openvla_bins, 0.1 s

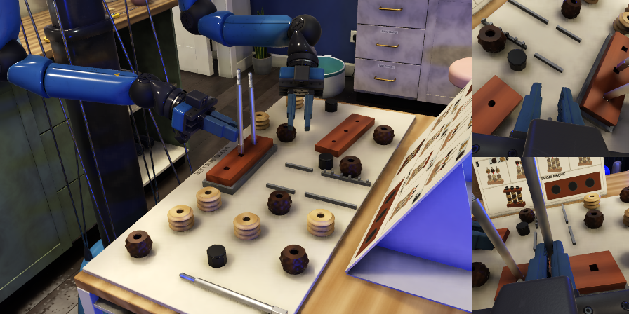R -3 -51 1021, 85 41 -33, -51 46 -73, 9. L 134 -71 1075, -9 95 -30, -99 -6 13, 24. Base. Camera 559, -7 -86 -50

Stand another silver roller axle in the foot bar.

128 128 128 127 129 127 0 128 128 128 128 128 128 64 128 128 128
